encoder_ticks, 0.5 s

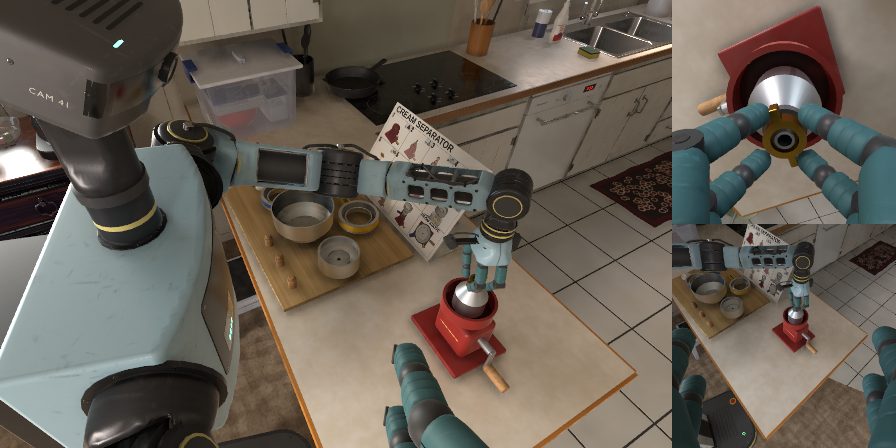R joints 25 86 40 107 -39 97 -107, 309 -298 660, 40 75 -53, 89 -45 4, 112, tips 19 -66 131, 19 66 131, -19 66 131, -19 -66 131. L joints 68 10 -57 56 55 -99 -63, 589 97 218, 0 0 -100, 17 98 0, 17, tips 19 17 131, 19 -17 131, -19 -17 131, -19 18 131. Torso joints 898. Base. Camera 198 -347 864, 15 71 -69, 98 -21 0
2333,3025,2498,3270,1601,3146,836,112,19,-66,131,19,66,131,-19,66,131,-19,-66,131,2817,2160,1399,2684,2677,921,1326,17,19,17,131,19,-17,131,-19,-17,131,-19,18,131,898,0,0,2048

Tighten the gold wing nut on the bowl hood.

2334,3021,2499,3272,1598,3148,838,112,19,-66,131,19,66,131,-19,66,131,-19,-66,131,2854,2183,1315,2686,2758,953,577,17,19,17,131,19,-16,131,-19,-17,131,-19,14,130,899,0,0,2048
